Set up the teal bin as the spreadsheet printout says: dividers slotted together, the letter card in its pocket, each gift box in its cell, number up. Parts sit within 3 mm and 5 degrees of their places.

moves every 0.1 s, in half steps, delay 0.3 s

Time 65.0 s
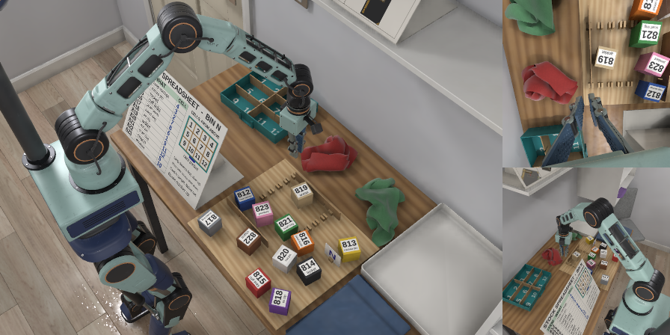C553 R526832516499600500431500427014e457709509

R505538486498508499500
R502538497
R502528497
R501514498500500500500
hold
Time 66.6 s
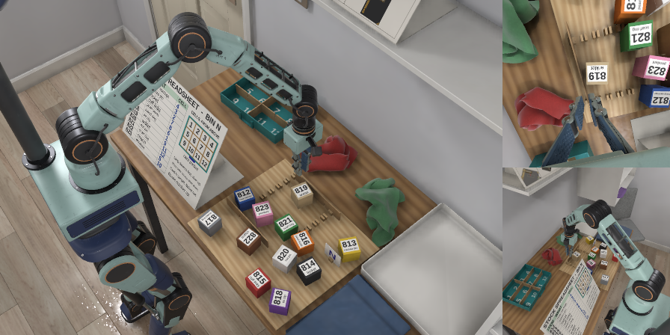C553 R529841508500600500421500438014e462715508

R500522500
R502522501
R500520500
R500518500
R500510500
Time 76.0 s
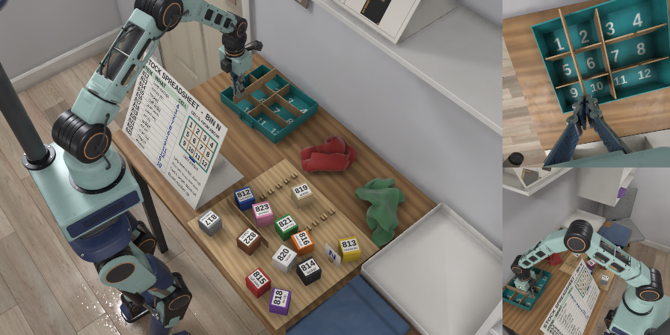C553 R481845591500600500568500426002e441717538

R500510500
R500512500
R500512500
R500512500
R500510500
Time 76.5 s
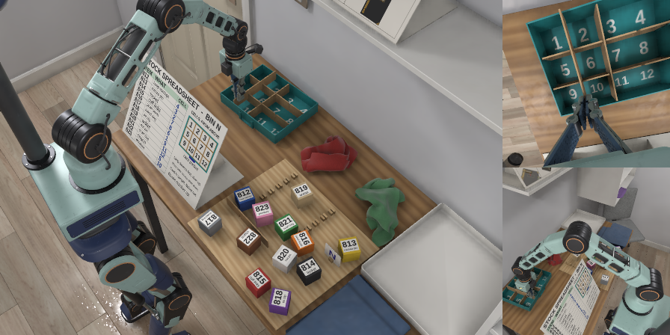C553 R481848591500600500568500427002e442719539

R500510500498500499500
R500510500
R500510500
R500510500
R500500500
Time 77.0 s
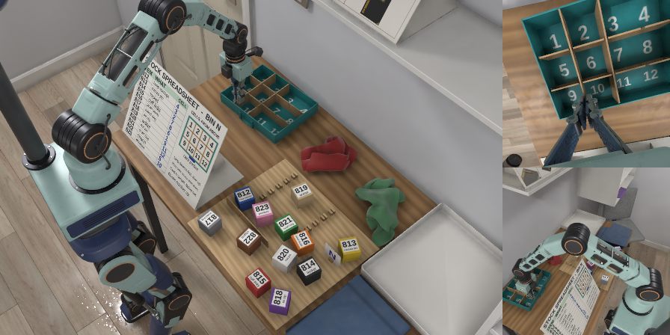C553 R481851591500600499568499427002e442721540

hold
hold
hold
hold
hold
hold
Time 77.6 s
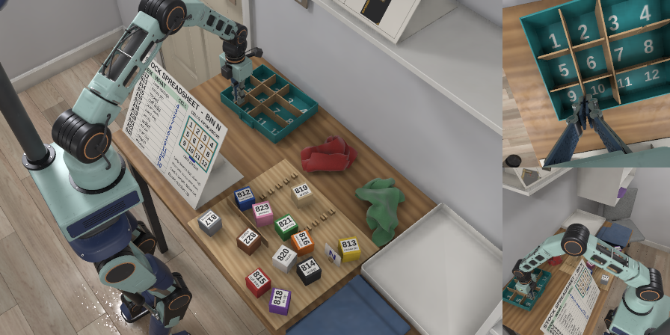C553 R481852591500600499568499427002e442721540

hold
hold
hold
hold
R500500500500500500514
R500500500500500500508
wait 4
R500490500
R499476502
R500460500
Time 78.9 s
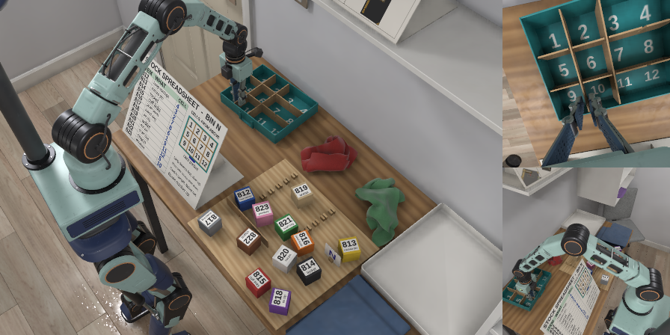C553 R481852591500600499568499427014e442721540

R500450497
R505440489500502500500
R513440475500506500500
R526452450500514500500
R536474425499520502500
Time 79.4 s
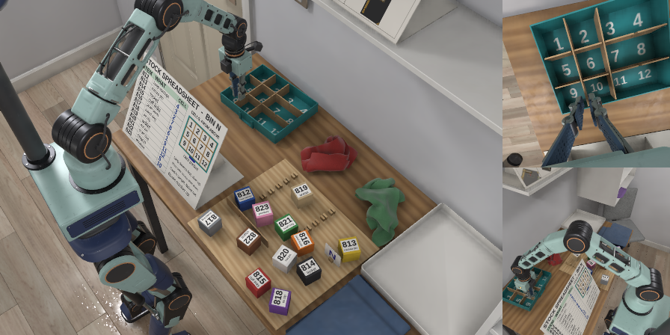C553 R481842590501600500568499426014e440714537

R545488414499522502500
R545492409500522500500
R542496410500522500500
R542498410499522502500
R543498413499522502500
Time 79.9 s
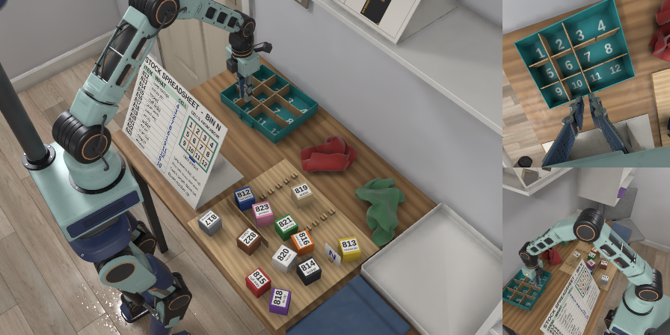C553 R490833573501600500555499417014e442705526

R545498409500524500500
R543498413500522500500
R543500415500522500500
R545498414500524500500
R545496409499524502500
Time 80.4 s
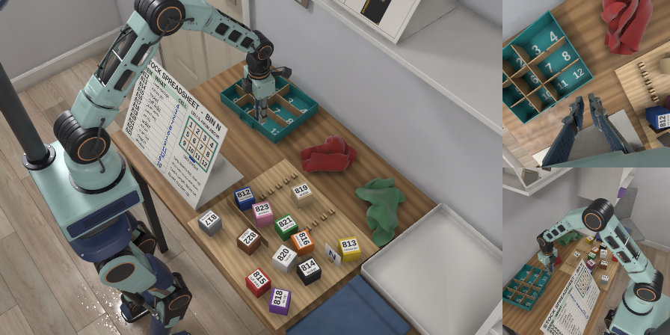C553 R502832548500600500536500407014e447702515

R546496408499522502500
R546496412498522499500
R541496411498524499500
R532496410500526500500
R516496416500530500500
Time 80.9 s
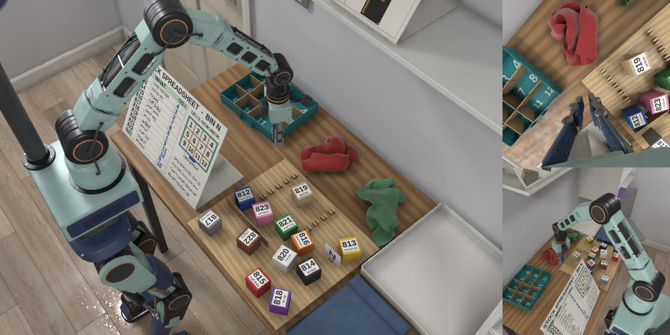C553 R514832524499600500515500401014e453703504

R496498423500534500500
R474500440498534499500
R456502451498534499500
R447500457500534500500
R444500458500536500500
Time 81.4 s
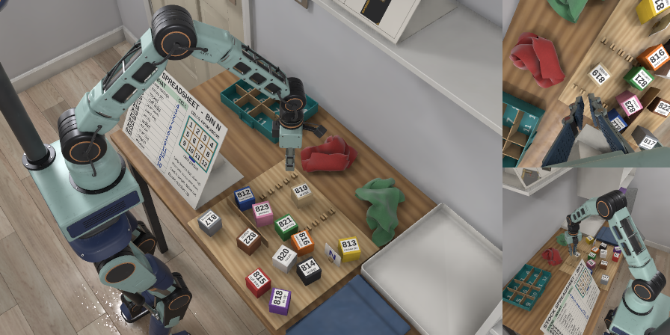C553 R518831501499600500487500401014e454701496

R446500459499536502500
R446502462499534502500
R448502460499534502500
R449502461500534500500
R449502461500536500500
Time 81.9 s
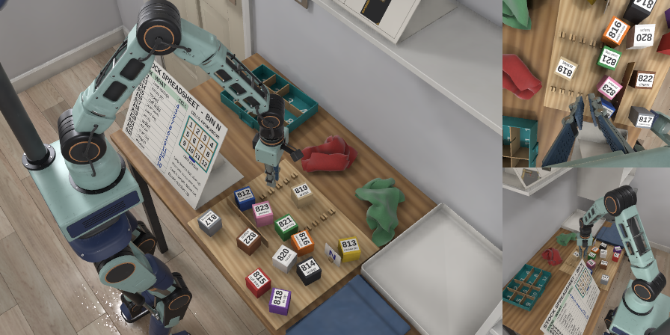C553 R504831490500600500455500411014e447694493

R446502462499534502500
R451506462499532502500
R460512466500528500500
R471528475500518500500
R487540488499508502500
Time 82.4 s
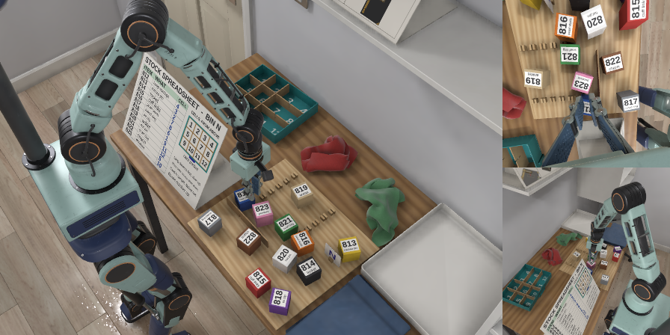C553 R490832479500600500429500430014e441689490

R497538498
R500526500
R500512500
hold
hold
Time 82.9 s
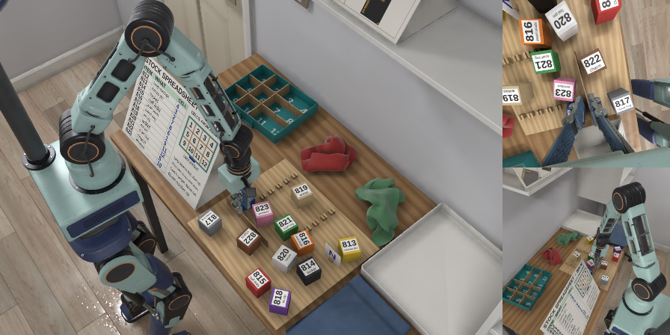C553 R485840475499600500421499439014e447693488

hold
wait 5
R500508500
R498518499
R500524500
R500524500
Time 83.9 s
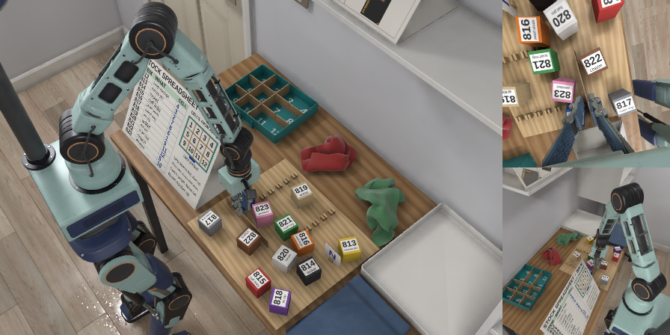C553 R485841475499600500421499438014e448693488

R500524500
R501522498
R500520500
R500518500
hold
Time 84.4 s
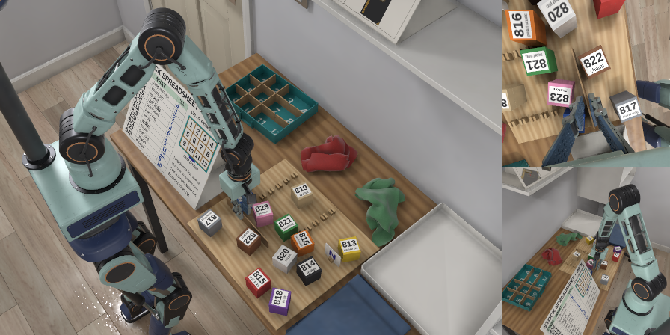C553 R485847475499600500421499438014e453697487

R500504500
hold
R500500500
hold
hold
R500500500501500498486
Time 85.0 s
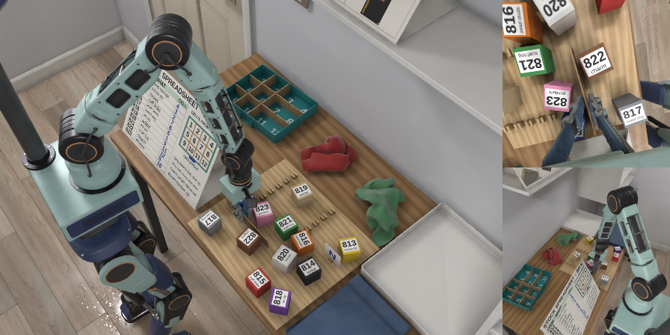C553 R485850475499600500421499439014e454699486

hold
hold
hold
hold
hold
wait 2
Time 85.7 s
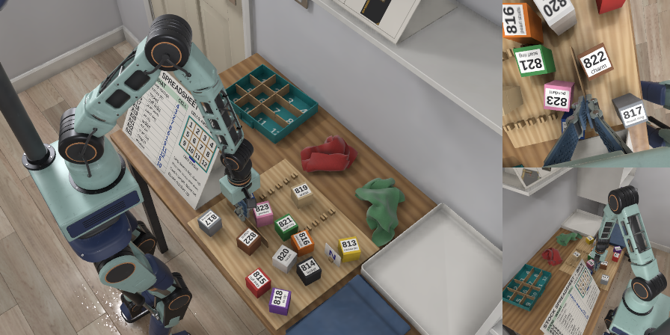C553 R485850475500600500421500438002e454699485

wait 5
R500488500
R500476500
R500460500
R499446502
R500436500
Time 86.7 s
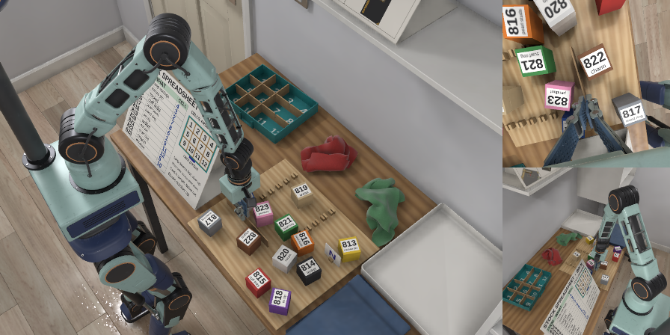C553 R485848475500600500421500439002e452697486

R504434501
R515434510499494502500
R526440521499486502500
R546460538499478502500
R565482554500470500500
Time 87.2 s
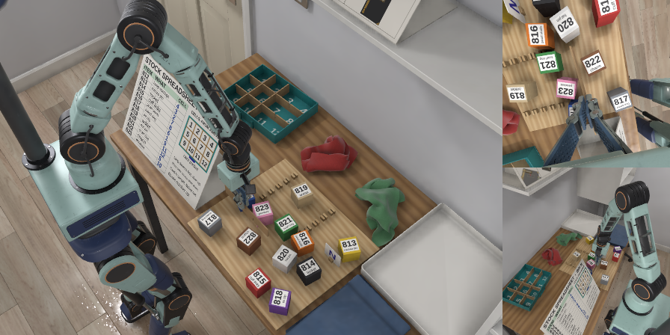C553 R486831476500600500422501437002e440688489

R575496564500464500500
R574502565500464500500
R572502564500464500500
R572502561501464498500
R569502562501464498500
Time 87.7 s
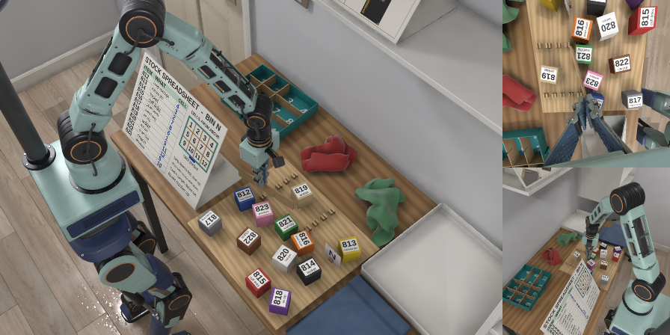C553 R503825490499600500443499418002e443691495

R562504564501464498500
R543504570501464498500
R522502575501464498500
R508502582501464498500
R500504586501464498500
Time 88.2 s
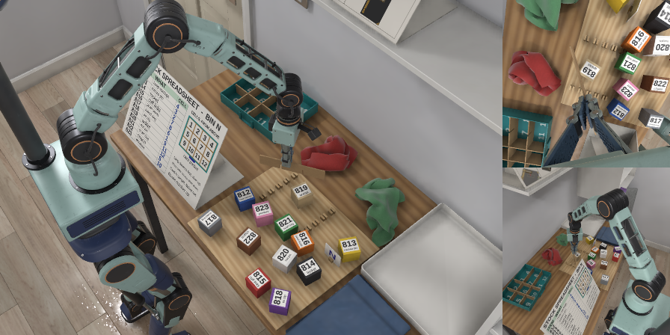C553 R519826507499600499474499404002e452701501

R493504589501466498500
R491504587500466500500
R490502586502464501500
R493504586503464500500
R494504584501466498500
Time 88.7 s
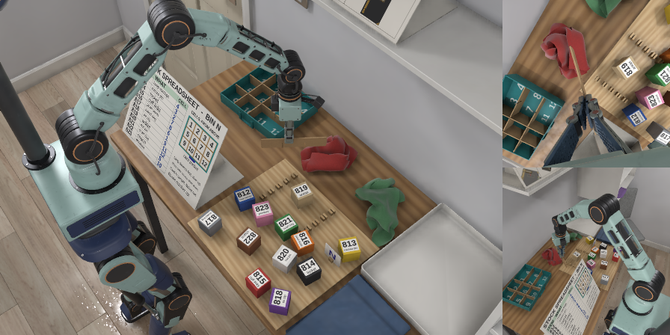C553 R519827531500600500507500400002e453704509

R494504584501466498500
R491504587500464500500
R492504583500464500500
R491504585501464498500
R492506580503466500500
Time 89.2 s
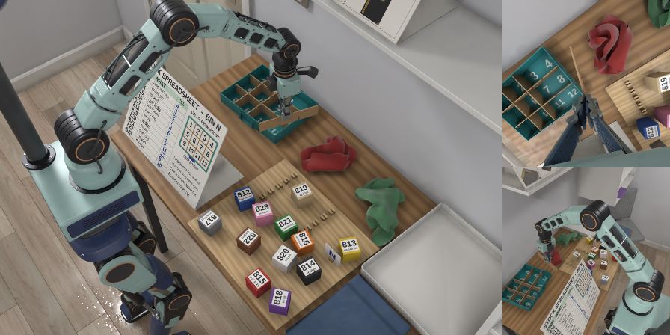C553 R517828554500600500540500408002e453710518

R490512572502470501500
R492522559500474500500
R495534538501484498500
R498542516
R499538504
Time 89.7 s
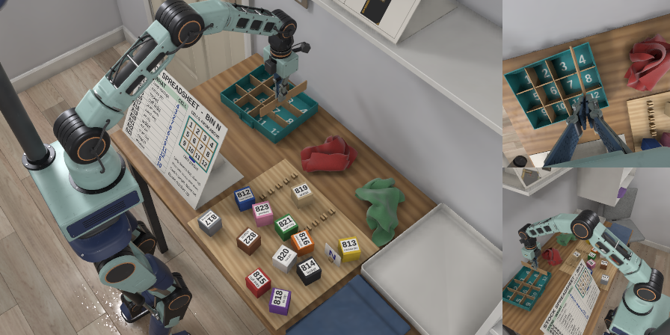C553 R515831574499600500566500425002e455720526

R502526501
R500514500500498500500
hold
R500498500500500500500
hold
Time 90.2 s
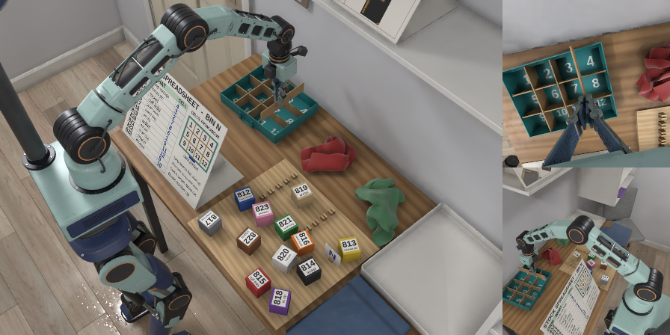C553 R515839577500600500568500427002e456725528

R500500500
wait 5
R500502497
R500506497
R500508497
R500508497
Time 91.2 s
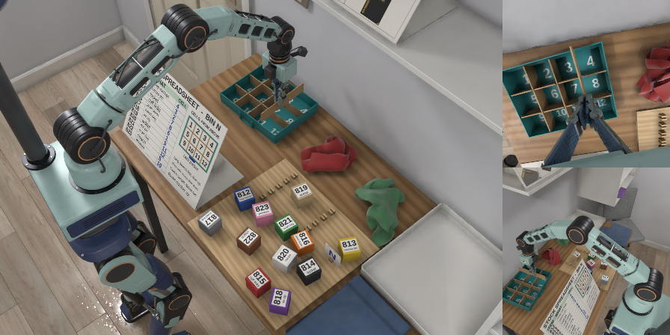C553 R515839576500600500568500427002e456725528

R500510500
R502512501
R502512501
R500512500
R500510500
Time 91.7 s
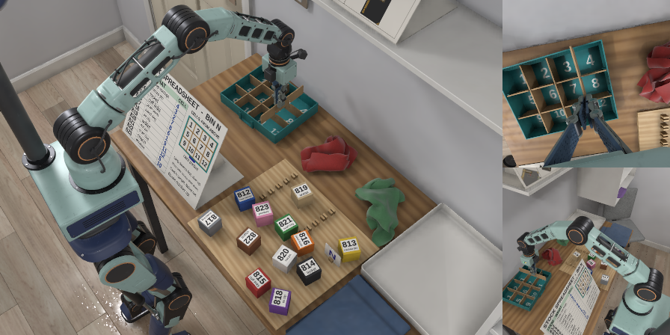C553 R515842576500600500568500427002e457726529

R499512502
R499512502
R500512500
R501510498
R501510498
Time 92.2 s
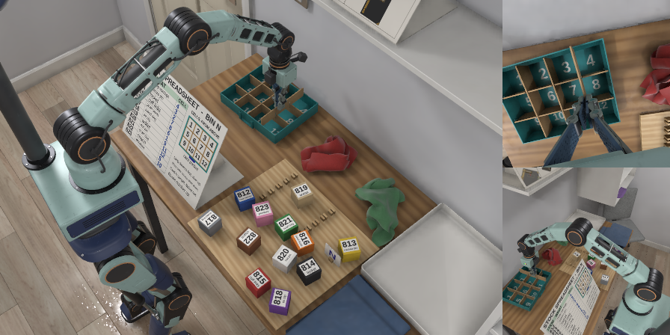C553 R515845576500600500568500427002e458728529

R498510499
R498512499
R500510500
R500510500
R500510500
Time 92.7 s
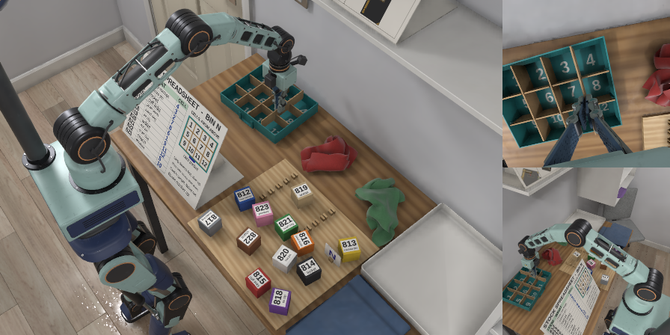C553 R515848576500600501568500427002e458730529

R500510500
R500510500
R500512500
R500512500
R500510500
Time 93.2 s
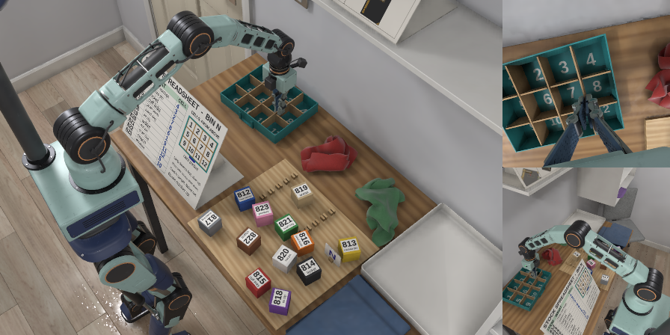C553 R515851576500600500568500427002e459731530

R500500500
hold
hold
hold
hold
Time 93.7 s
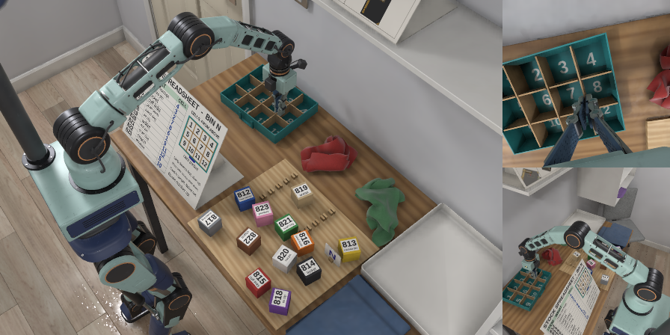C553 R515852576500600500568500427002e459732530

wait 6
R500500500500500500514
R500500500500500500508
hold
hold
hold
hold
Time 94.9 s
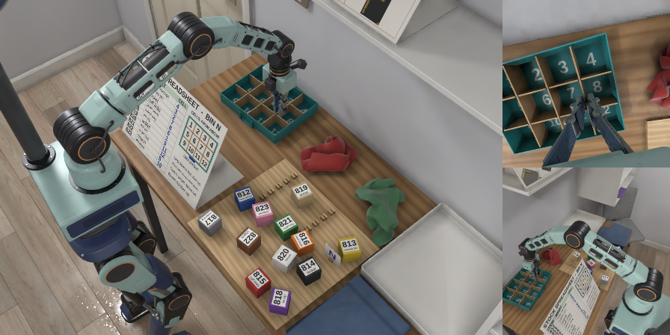C553 R515852576500600500568500427014e459732530

R500490500
R500476500
R499458502
R497446500
R501438491500498500500
R506438475500492500500
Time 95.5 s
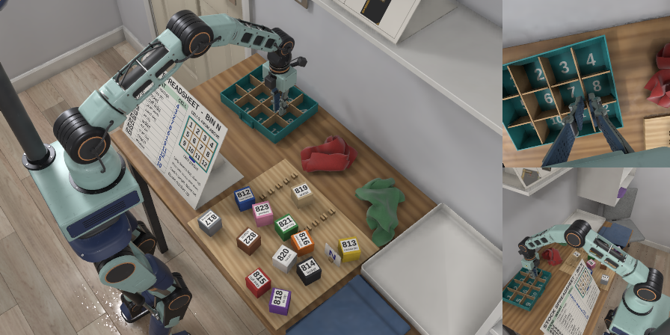C553 R515847576500600500568500427014e458729529

R513454448500484500500
R516476423499476502500
R520490406499470502500
R521496402499468502500
R523498403500468500500
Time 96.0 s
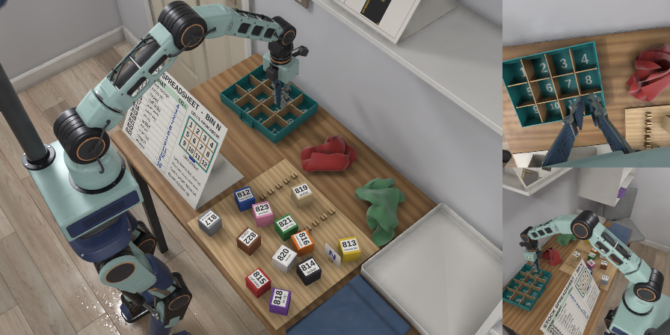C553 R517834566500600500576500435014e457717521

R524500404500468500500
R524500401499468502500
R524498401500470500500
R524496401500470500500
R523496399497468500500
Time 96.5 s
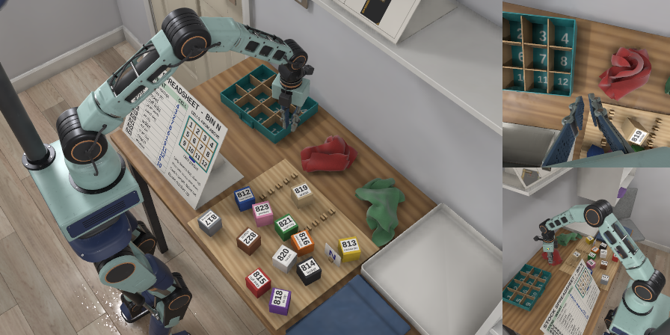C553 R524833539500600500592500461014e461712504

R526496403498468499500
R524498401500468500500
R524498401500470500500
R523496403500470500500
R521496402500468500500
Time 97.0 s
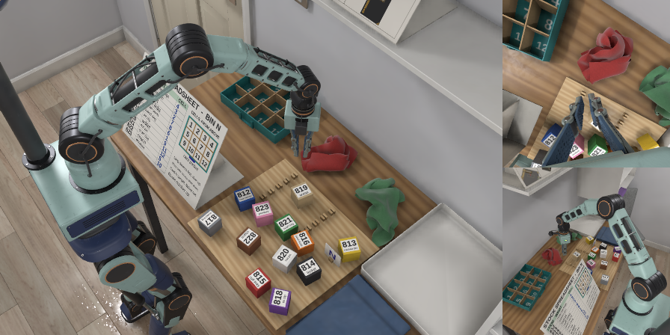C553 R530832511500600500600500490014e464710487

R522498400498468499500
R523500399498468499500
R522498400500468500500
R523498396499468502500
R522496398500468500500
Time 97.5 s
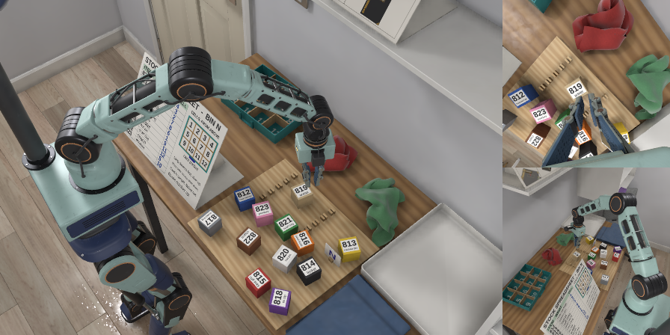C553 R537831485500600500598500520014e465712471

R522498400500470500500
R525498397498470499500
R522502408498470499500
R518504420498474499500
R512520445500482500500
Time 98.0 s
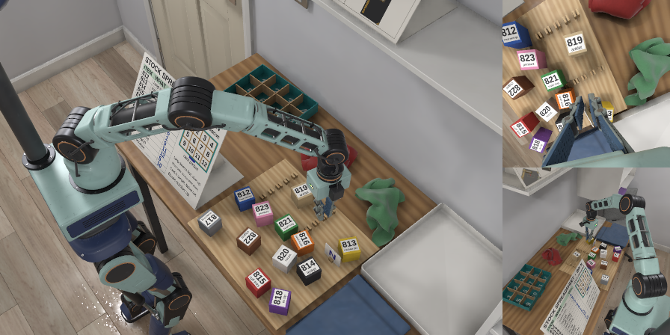C553 R543831456500600500587500548014e466718455

R508536471500490500500
R503538490
R498526499
R499512502
hold
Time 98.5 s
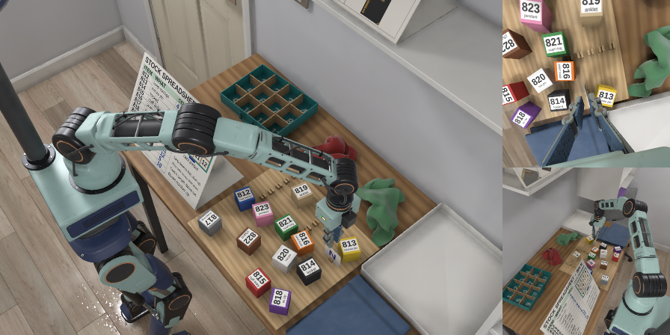C553 R546837443499600500579500561014e468727448

hold
R499500502
hold
hold
hold
hold
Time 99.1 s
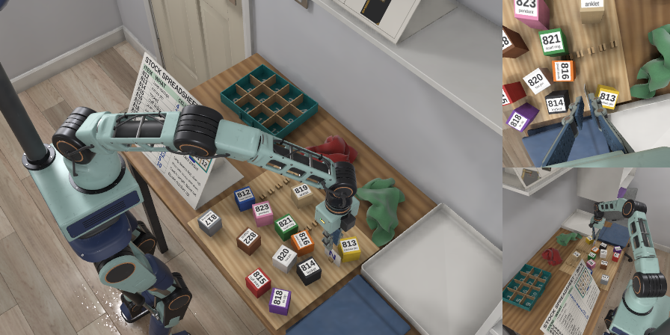C553 R546838444500600500579500561014e468727448

hold
R501508498
R504516498
R501520498
R500518500
R500516500
R501516498
R501516498
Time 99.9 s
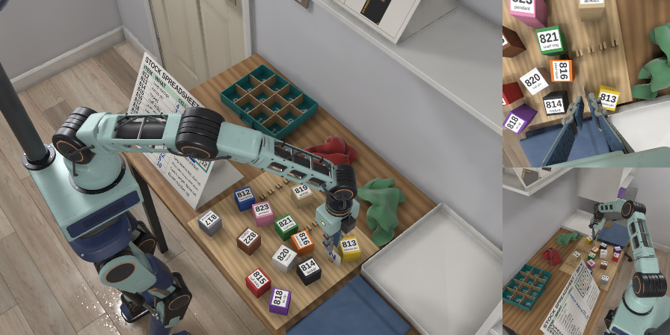C553 R546842443500600500579500561014e470730448

R498514499
hold
R500502500
hold
hold
